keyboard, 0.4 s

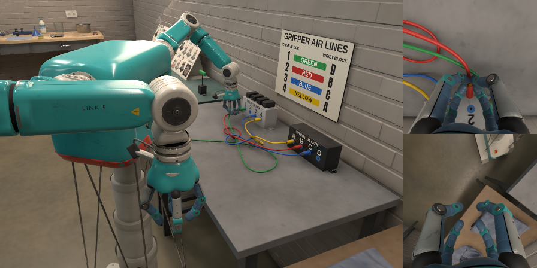R -46 366 416, -1 100 0, 98 1 19, 37, tips 0 -25 124, 25 0 123, 0 25 123, -25 0 123. L 157 562 1395, 9 100 3, -91 7 41, 8, tips 0 8 120, 9 0 120, 0 -14 122, -15 0 122. Base. Camera 614, 0 44 90, 100 0 0

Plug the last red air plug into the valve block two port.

L> d16 f6 w10 q1 x8 thumb 0 8 8 index 9 0 12 middle 0 -9 13 ring -9 0 13
